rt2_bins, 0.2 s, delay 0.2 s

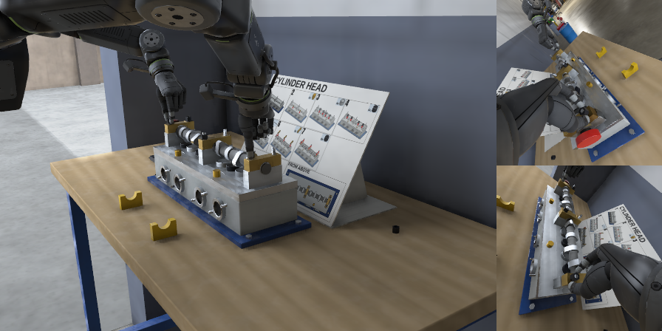R 492 -198 175, 0 -2 -100, 58 81 -2, 10, tips 13 24 104, 13 56 105, 6 36 57, -8 33 51, -18 33 46. L 493 206 174, 0 1 -100, -3 100 1, 7, tips 12 -26 104, 14 -55 106, 5 -37 54, -8 -34 49, -18 -33 45. Base. Camera 2 -1007 442, 49 82 -30, 85 -52 -3

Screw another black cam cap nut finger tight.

0 128 128 128 128 129 187 222 128 128 128 128 128 128 128 128 129 128 128 129 128 128 129 127 128 128 129 129 194 218 128 128 128 127 128 128 128 128 128 128 128 129 128 128 129 128 128 128
